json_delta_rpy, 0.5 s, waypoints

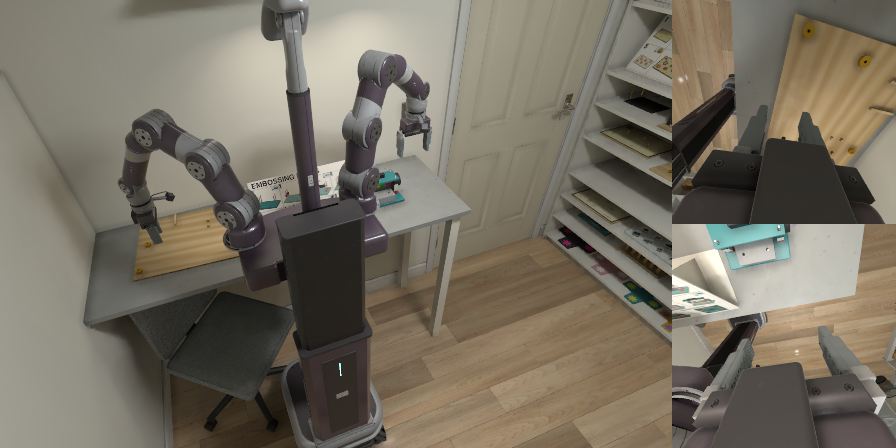R 229 -469 329, 0 0 -100, 0 -100 0, 94. L 312 471 178, 0 -1 -100, 100 -1 0, 46. Base. Camera -910 203 1094, 73 -23 -65, -34 -94 -5

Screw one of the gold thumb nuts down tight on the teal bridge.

{"right": {"position": {"x": 0.2, "y": 0.3, "z": 0.1}, "rotation": {"roll": -0.1, "pitch": 0.0, "yaw": 0.0}}, "left": {"position": {"x": 25.3, "y": 94.8, "z": -49.8}, "rotation": {"roll": 0.5, "pitch": 0.0, "yaw": -0.5}}, "base": {"forward": 0.0, "left": 0.2, "turn_left": 0.0}}
